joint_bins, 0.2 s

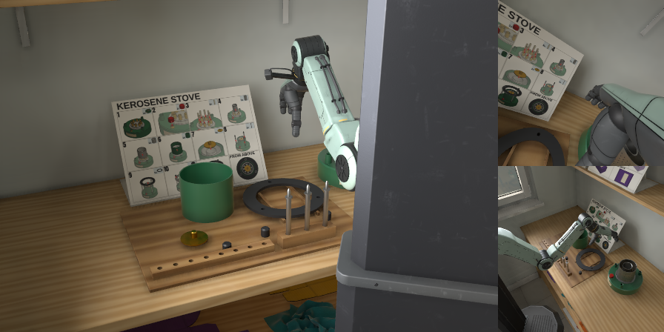R joints -32 27 101 -7 -90 11, 628 333 210, 1 2 -100, 95 32 2, 115, tips 19 -32 137, 27 144 136, 5 145 137, -16 145 133. Torso joints 730. Base. Camera -787 89 721, 88 23 -41, 24 -97 -2

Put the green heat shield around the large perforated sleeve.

112 125 132 124 126 130 254 128 128 128 128 128 128 128 128 128 128 128 128 128 128 128 128
